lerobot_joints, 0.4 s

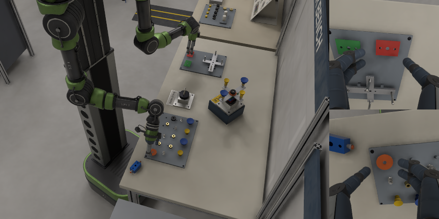R joints -30 -8 94 -39 -93 -79, 385 -126 59, 0 0 -100, -33 94 0, 52, tips 0 -35 146, 12 34 146, -12 34 147. L joints 79 -5 93 -23 -54 -142, 126 624 71, 0 0 -100, -32 95 -1, 71, tips 0 45 146, 12 -43 147, -12 -43 147. Torso joints 841. Base. Camera 940 -794 1374, -38 52 -76, 81 59 1
{"right_j1.pos": -29.8, "right_j2.pos": -8.2, "right_j3.pos": 93.7, "right_j4.pos": -39.3, "right_j5.pos": -93.0, "right_j6.pos": -79.1, "right_grip.pos": 41, "right_thumb_x.pos": 0.0, "right_thumb_y.pos": -34.9, "right_thumb_z.pos": 145.8, "right_index_x.pos": 11.5, "right_index_y.pos": 33.8, "right_index_z.pos": 146.5, "right_middle_x.pos": -11.5, "right_middle_y.pos": 33.8, "right_middle_z.pos": 146.8, "left_j1.pos": 78.8, "left_j2.pos": -5.4, "left_j3.pos": 93.1, "left_j4.pos": -23.0, "left_j5.pos": -54.1, "left_j6.pos": -142.2, "left_grip.pos": 57, "left_thumb_x.pos": 0.0, "left_thumb_y.pos": 45.1, "left_thumb_z.pos": 145.5, "left_index_x.pos": 11.5, "left_index_y.pos": -43.3, "left_index_z.pos": 146.9, "left_middle_x.pos": -11.5, "left_middle_y.pos": -43.3, "left_middle_z.pos": 146.9, "t1.pos": 841.4, "forward.pos": 0.0, "left.pos": 0.0, "turn_left.pos": 0.0}

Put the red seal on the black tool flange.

{"right_j1.pos": -29.8, "right_j2.pos": -8.2, "right_j3.pos": 93.7, "right_j4.pos": -39.4, "right_j5.pos": -93.0, "right_j6.pos": -79.1, "right_grip.pos": 41, "right_thumb_x.pos": 0.0, "right_thumb_y.pos": -35.2, "right_thumb_z.pos": 145.9, "right_index_x.pos": 11.5, "right_index_y.pos": 33.6, "right_index_z.pos": 147.0, "right_middle_x.pos": -11.5, "right_middle_y.pos": 33.8, "right_middle_z.pos": 147.0, "left_j1.pos": 80.1, "left_j2.pos": -4.6, "left_j3.pos": 89.5, "left_j4.pos": -24.0, "left_j5.pos": -51.2, "left_j6.pos": -141.1, "left_grip.pos": 57, "left_thumb_x.pos": 0.0, "left_thumb_y.pos": 45.4, "left_thumb_z.pos": 145.5, "left_index_x.pos": 11.5, "left_index_y.pos": -43.2, "left_index_z.pos": 146.5, "left_middle_x.pos": -11.5, "left_middle_y.pos": -43.2, "left_middle_z.pos": 146.5, "t1.pos": 841.5, "forward.pos": 0.1, "left.pos": -0.1, "turn_left.pos": 0.0}
